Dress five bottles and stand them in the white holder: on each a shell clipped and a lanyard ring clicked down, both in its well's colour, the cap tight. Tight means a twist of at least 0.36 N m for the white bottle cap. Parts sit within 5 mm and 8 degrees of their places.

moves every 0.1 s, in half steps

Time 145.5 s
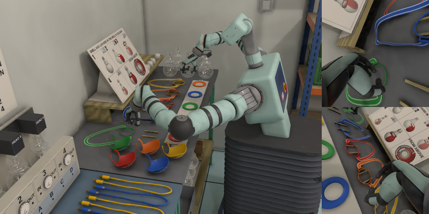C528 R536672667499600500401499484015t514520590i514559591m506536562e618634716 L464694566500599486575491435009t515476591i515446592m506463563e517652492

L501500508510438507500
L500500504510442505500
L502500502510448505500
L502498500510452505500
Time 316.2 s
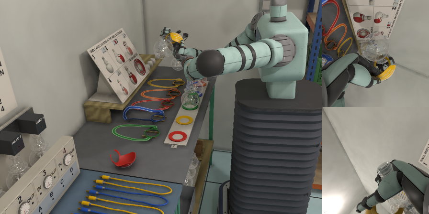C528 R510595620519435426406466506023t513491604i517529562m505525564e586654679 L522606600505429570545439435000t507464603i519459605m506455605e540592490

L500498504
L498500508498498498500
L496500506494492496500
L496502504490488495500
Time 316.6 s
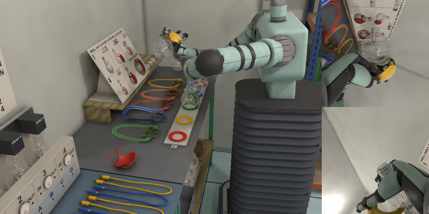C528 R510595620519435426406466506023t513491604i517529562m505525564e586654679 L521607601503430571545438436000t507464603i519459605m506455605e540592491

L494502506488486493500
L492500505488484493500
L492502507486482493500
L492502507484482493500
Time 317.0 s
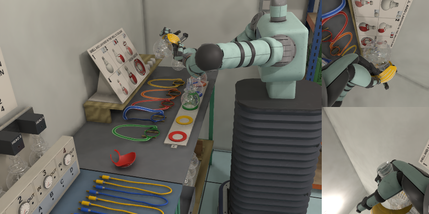C528 R510596620519436426406466505023t513491604i517529562m505525564e586654679 L518608603490437577549429449000t507465603i519459605m505455605e539587493

L494502506486484493500t506479490i499508496
L494500506488486493500
L494500506490488493500
L496498506492490496500i498504498
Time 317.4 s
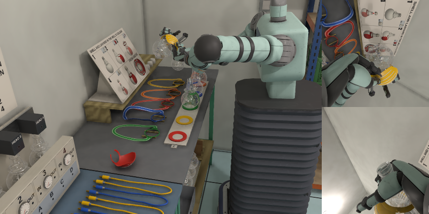C528 R510596621519436425406466506023t513491604i517529562m505525564e586654679 L516610603479445581549423460000t506465603i521460605m505456604e539581496

L498496506i498503499m499512492
hold
Li498505498
Li497507497m500511493
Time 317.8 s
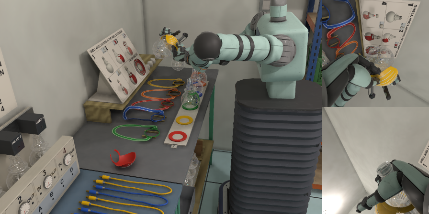C528 R510596621519437425406466505023t513491604i517529562m505525564e586654680 L516610603477446581550422462000t505465603i521458605m504456605e539580497

Lt506484494i498505498m501508495
Lt502494499i500501500m500503499
L500496504t500501500i501499500m498500500
Lt500501500i500499500m499499500
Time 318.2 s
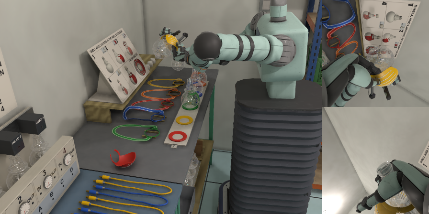C528 R510596621519437425406465505023t513491604i517529562m505525564e586654680 L516610603477446581550422462000t505467604i521458606m505455605e539580497

Lt501501500i500498500m499498500
Lt501500499i500496500m499497500
Lt501502499i500495500m499496500
L502498496t501502499m499498500
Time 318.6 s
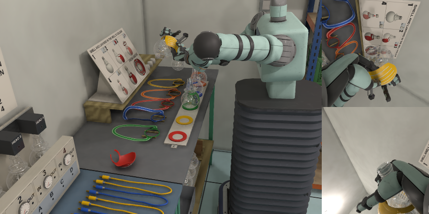C528 R510595620519436426406466505023t513491604i517529562m505525564e586654679 L516610604477447581550422463003t505469603i521454605m504453605e539580498

L505502490
L507506486t500501500
L507508484
L509510481
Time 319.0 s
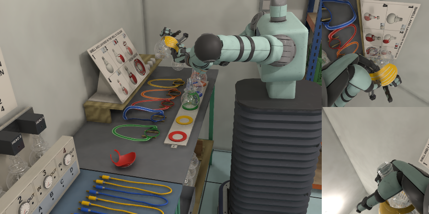C528 R510595620519435426406467505023t513491604i517529562m505525564e587654679 L516612601477446581550422463007t505471603i521452605m503450605e539581495

L509512477t500499500
L510516471
L510518471498500502500e512512475
L498522476489504511500e509502485
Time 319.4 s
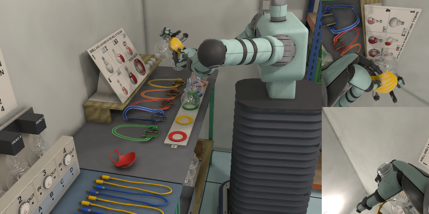C528 R510596620519435426406467506023t513491604i517529562m505525564e587654679 L517615596477447581550422463007t505470603i521452606m503451605e542584490

R504500496502500498500 L485528479477510523500
R511516483513500489500 L468548472466510532500t503501501i500498500m501499500
R520528465525500480500 L456564459460510538500t505501501m502498500
R525544451532504474500 L455580445455508539500t506502501
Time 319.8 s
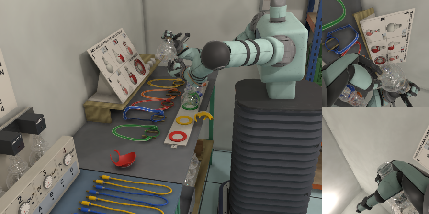C528 R512600616513441420403474503023t513491604i517529562m505525564e589654683 L511627589494465593565428477008t508471603i521450605m504451605e544585486

R524554441536508476500 L454584433451508541500i499499500
R520560437537512480500 L457580425451506543500t503501501e509506487
R514560439539514482500 L459576421451504543500
R510558442537514482500 L463570418449504541500
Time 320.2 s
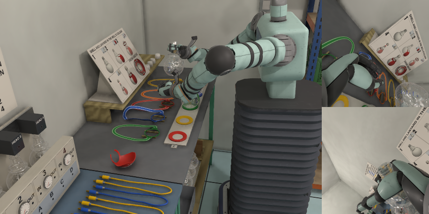C528 R515614602497465406401490507023t513491604i517529562m505525564e592652687 L502647573505501600585448497010t512472604i520450605m505449605e547587482

R507556446535516484500 L467564412449504541500
R505554448533518486500 L472554408449504541500
R503556448533518488500e481506479 L474548404447504539500
R503560448531520488500e482514467 L476540402447504539500e521502477
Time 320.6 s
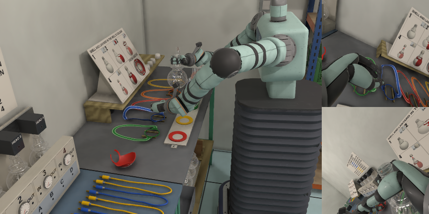C528 R515628589482490402402498518023t513491604i517529562m505525564e590654683 L494662552502541591597478508010t512472605i520449605m505449605e551587477

R505564448529524488500e491528449 L476532400449504541500e526508472
R509570448527526488500 L478528396449504539500e526506474
R511574451523528489500 L476524396447506539500e523502481
R512570461516528493500e513530451 L476520400445506539500e519506483
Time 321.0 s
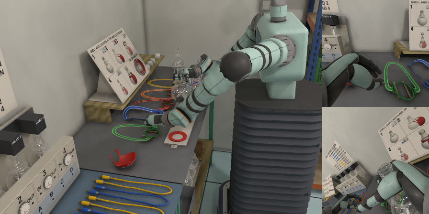C528 R516645578463511408407501537023t513491604i517529562m505525564e591663669 L488670528487572569599512506010t512472605i520449605m505449605e557588471

R512564473508524495500e547546427 L476516406448506537500
R507556484502518496500e567552426 L475514416450506535500e511512491
R506548494500514498500e547530455 L477514426454506533500e506518492
R504542498498508500500e529514478 L478514442458506529500e498518500
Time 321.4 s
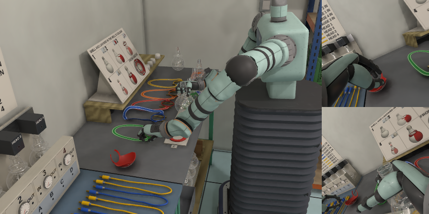C528 R517658574451516414414502550024t513491604i517529562m505525564e601671656 L482675507468586539592538491010t512472605i520449605m505449605e560591469

R502538502e519508491 L479516459460508526500
R502522502e508504497 L481516477467508522500
L485518489473506518500
L486522499483504513500
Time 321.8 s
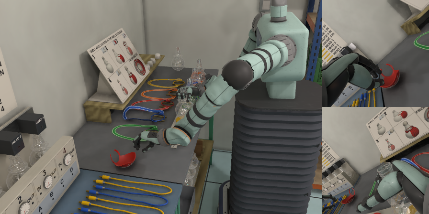C528 R517664574450515415414502551024t513491604i517529562m505525564e604672655 L477680500455587519584549475010t512472605i520449605m505449605e557595470

L488524505492502505500
L494514506496500502500
hold
L502496502
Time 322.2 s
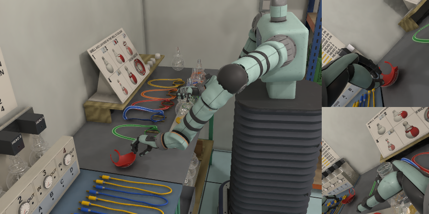C528 R517664573450515415414502551024t513491604i517529562m505525564e604672655 L475684500453587516582550472010t512472605i520449605m505449605e554598472

hold
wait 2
R502496504
hold
R502498504
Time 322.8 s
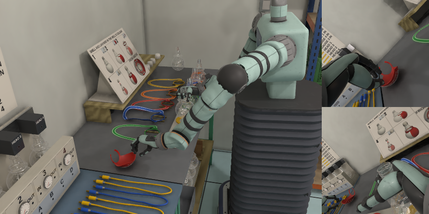C528 R517664574450515415414502551024t513491604i517529562m505525564e604672655 L474684500453587516582550472010t512472605i520449605m505449605e554598473

hold
hold
hold
R502496500 L502462502
L506430502502498498500
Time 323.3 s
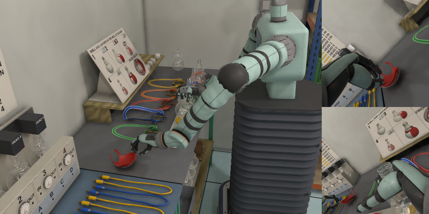C528 R517664574450515415414502551024t513491604i517529562m505525564e604672656 L475683500453587516582550472010t512472605i520449605m505449605e555596472

L524428507513494487500
L545438515522492471500
L572456529525498459500
L598474540523508453500
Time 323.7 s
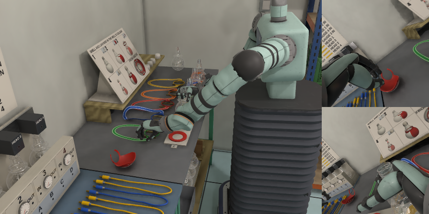C528 R517664574450515415414502551024t513491604i517529562m505525564e604672655 L484668504469591526591536482010t512472605i520449605m505449605e565585466

L605484553519518453500
L604488561513524453500
L602490563509526450500e535510480
L602488571507528450500e519508489
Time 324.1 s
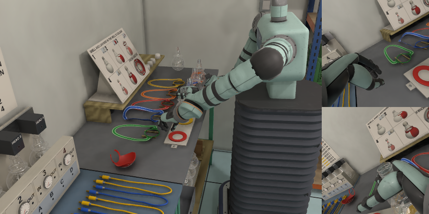C528 R517664574450515415414502551023t513491604i517529562m505525564e604672655 L508666516507592538595505470010t512472605i520449605m505449605e576583460

L600486572505530450500e496502502
L596486572503532450500
L592484568501530452500
L584484559499528454500
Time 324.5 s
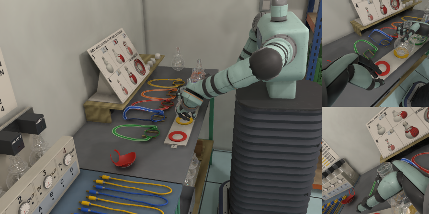C528 R517664574450515415414502551023t513491604i517529562m505525564e604672655 L530663531547581534582473450010t512472605i520449605m505449605e574583461

L577484551499524460500
L571484545498522464500
L564486536498518468500
L556488530498514472500
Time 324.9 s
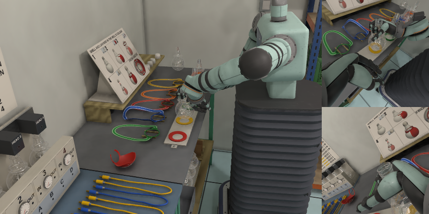C528 R517664574450515415414502551023t513491604i517529562m505525564e604672655 L546660540572565523563453438010t512472605i520449605m505449605e568584464

L547492521497508478500
L535494514499504482500
L520494507
L508496502500500496500
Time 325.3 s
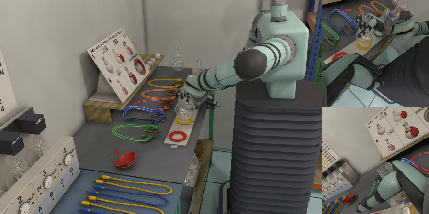C528 R517664574450515415414502551023t513491604i517529562m505525564e604672655 L554658543581556519553444436010t512472605i520449605m505449605e565585466

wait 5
L504498502
hold
L502498502
hold
hold
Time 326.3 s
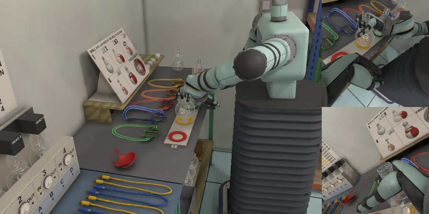C528 R517664574450515415414502551023t513491604i517529562m505525564e604672655 L554659543581555519553444436010t512472605i520449605m505449605e565585466

R502504504500500502500
R502510504
R502512504500500502500
R502512504500502504500
